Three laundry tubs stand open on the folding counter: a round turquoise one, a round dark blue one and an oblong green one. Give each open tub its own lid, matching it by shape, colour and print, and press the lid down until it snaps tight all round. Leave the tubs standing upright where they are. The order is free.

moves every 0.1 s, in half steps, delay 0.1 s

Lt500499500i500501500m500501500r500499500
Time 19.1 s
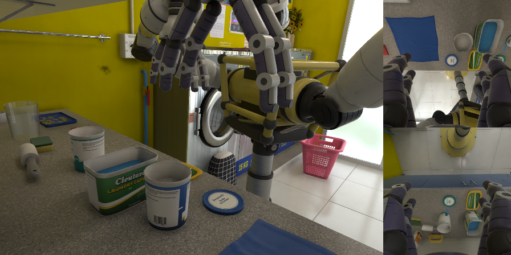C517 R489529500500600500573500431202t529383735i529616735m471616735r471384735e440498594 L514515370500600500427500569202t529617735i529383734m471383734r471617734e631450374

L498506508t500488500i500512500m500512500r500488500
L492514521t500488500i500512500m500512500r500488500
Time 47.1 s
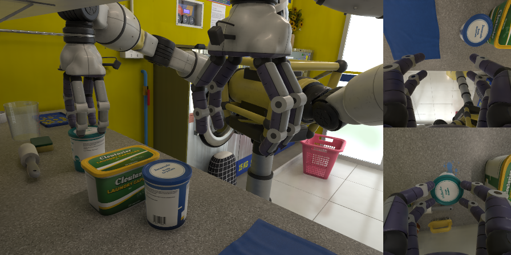C517 R422557440500600500558500418075t530450734i529551734m471551734r471449734e465502545 L528538376500600500428500569130t530578735i529423735m471422735r471577735e639485349

R500480500
R500474500t500495500i500506500m500506500r500495500
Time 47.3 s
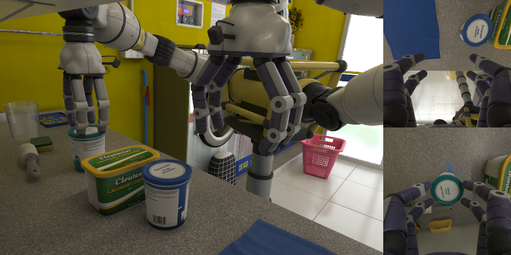C517 R422556440500600500558500418089t530442734i529557734m471557734r471443734e466502545 L528538376500600500428500569130t530578735i529423735m471422735r471577735e638485349

R501466505t500485500i500516500m500515500r500485500
R504458516t500482500i500519500m500519500r500481500e501470514
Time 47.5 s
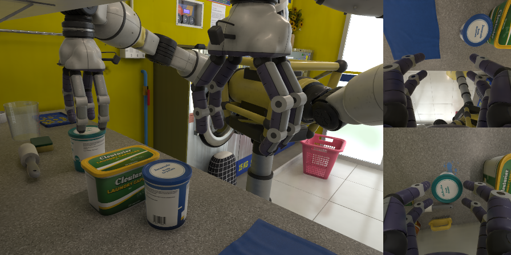C517 R422553440501600500558500418096t530439734i529560734m471561734r471440734e467501544 L528538376500600500428500569130t530578735i529423735m471422735r471577735e638484349

R514452536t500486500
R523452555m500507500
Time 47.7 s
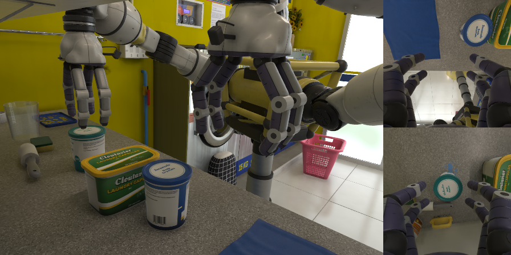C517 R423548442500600500558500418123t530425734i529574734m471574734r471426735e467498545 L528538376500600500428500569130t530578735i529423735m471422735r471577735e639484349

R529460573i500502500
R532468579
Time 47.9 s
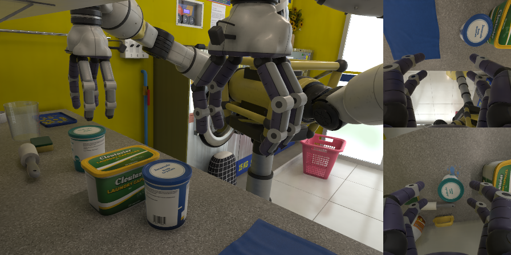C517 R425544448498600500558501418129t530422734i529577734m471577734r471423734e463494553 L528538376500600501428500569130t530578735i529423735m471422735r471577735e639484349

R533480578e452482593
R532490572e462486580
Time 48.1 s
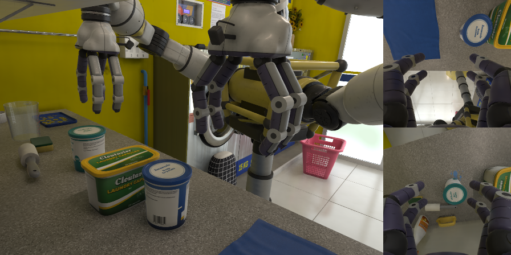C517 R429541456497600499558501418130t530422734i529577734m471578734r471422734e456491564 L528538376500600501428499569130t530578735i529423735m471422735r471577735e639485349

R525496564
R520496553
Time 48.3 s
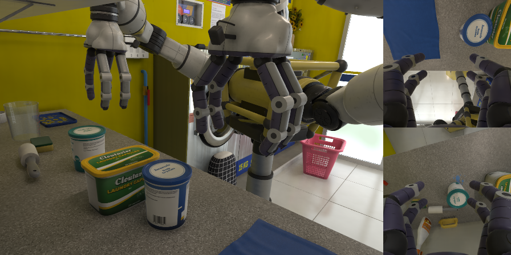C517 R432540463497600499558501418130t530422734i529577734m471578734r471422734e452489574 L528538376500600501428499569130t530578735i529423735m471422735r471577735e639485349

R515498541
R512500530
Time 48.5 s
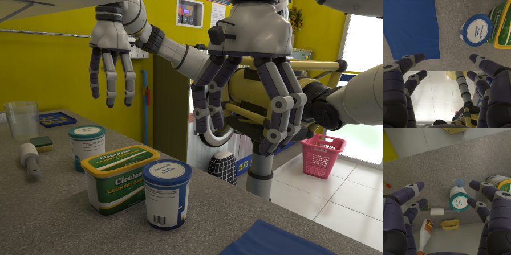C517 R434540468498600499558500418130t530422734i529577734m471578734r471422734e449488581 L528538376500600501428499569130t530578735i529423735m471422735r471577735e639485349

R507500516
R503500506
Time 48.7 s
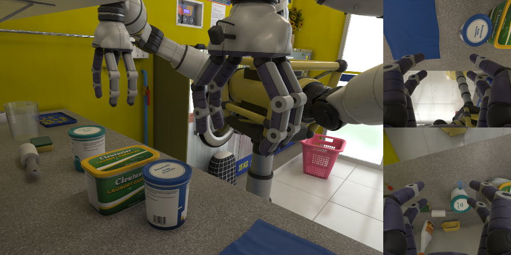C517 R435540471499600499558500418130t530422734i529577734m471578734r471422734e448489584 L528538376500600501428500569130t530578735i529423735m471422735r471577735e639485349

hold
hold
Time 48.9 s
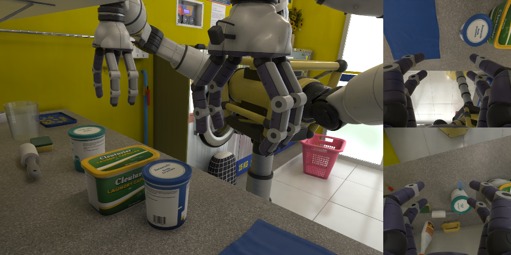C517 R435540471500600500558500418130t530422734i529577734m471578734r471422734e447489584 L528538376500600500428500569130t530578735i529423735m471422735r471577735e639484349

hold
hold
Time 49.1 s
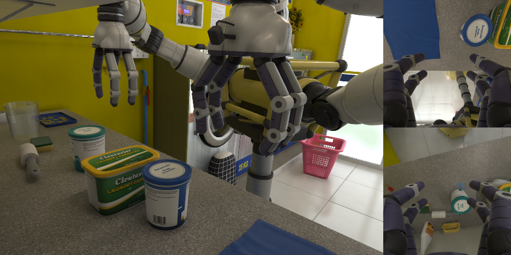C517 R435540471500600500558500418130t530422734i529577734m471578734r471422734e448489584 L528538376500600500428500569130t530578735i529423735m471422735r471577735e639484349

hold
hold
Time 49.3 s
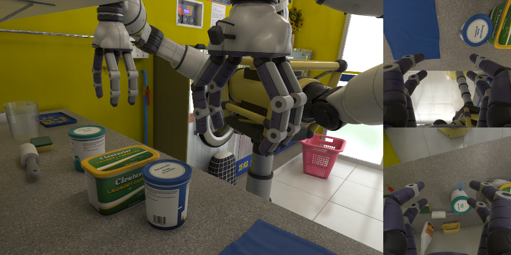C517 R435540471500600500558500418130t530422734i529577734m471578734r471422734e448489584 L528538376500600500428500569130t530578735i529423735m471422735r471577735e639484349

hold
hold
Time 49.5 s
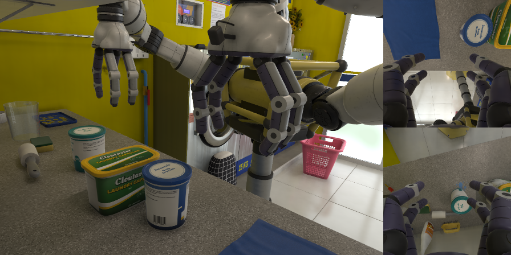C517 R435540471500600500558500418130t530422734i529577734m471578734r471422734e448489584 L528538376500600500428500569130t530578735i529423735m471422735r471577735e639484349

hold
hold
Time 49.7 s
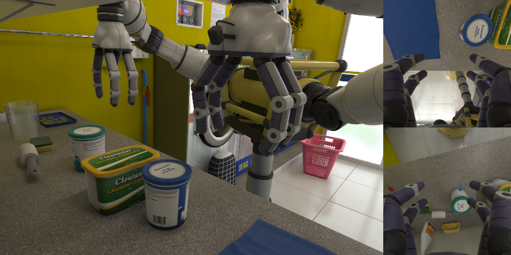C517 R435540471500600500558500418130t530422734i529577734m471578734r471422734e448489584 L528538376500600500428500569130t530578735i529423735m471422735r471577735e639484349

hold
hold
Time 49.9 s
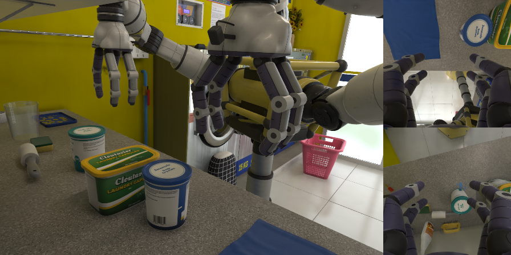C517 R435540471500600500558500418130t530422734i529577734m471578734r471422734e448489584 L528538376500600500428500569130t530578735i529423735m471422735r471577735e639484349

done
